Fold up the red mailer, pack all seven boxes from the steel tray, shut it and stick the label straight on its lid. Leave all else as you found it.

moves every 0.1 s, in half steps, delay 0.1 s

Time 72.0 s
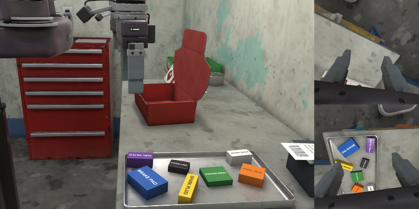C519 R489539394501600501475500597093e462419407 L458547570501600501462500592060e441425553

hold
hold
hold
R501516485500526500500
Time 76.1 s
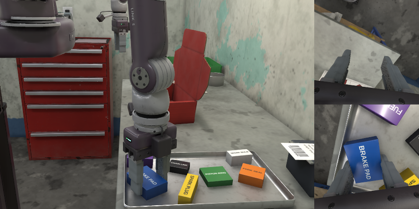C519 R500587375500600500580500560051e485462383 L460547571500600500462500592060e441425553

R503414517
R511410541
R512434544
R505470525 L499500502
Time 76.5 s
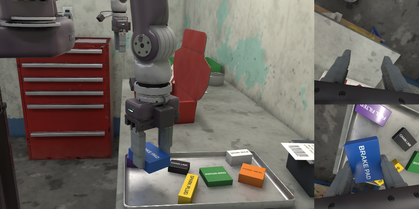C519 R501571379501600500580500560051e482447390 L460547571500600500462500592060e441425553

hold
R499498497
hold
R504492515500494500500
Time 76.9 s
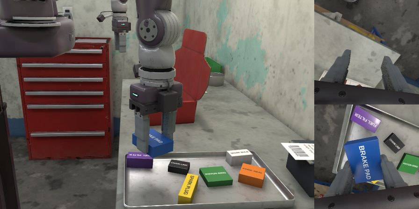C519 R502568382500600500580500560051e482444392 L460548571500600500462500592060e441425553

R512482544500482500500
R523476571500474500500
R530478588500470500500
R532484598500470500500
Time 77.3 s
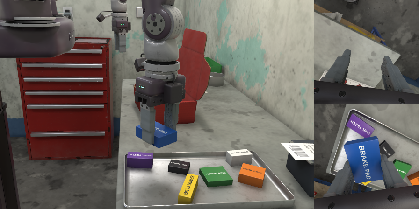C519 R505565390500600500573500569051e483441399 L460547571500600500462500592060e441425553

R533492601503472499500
R534496602503472499500
R535498600503470499500
R533498601503470499500
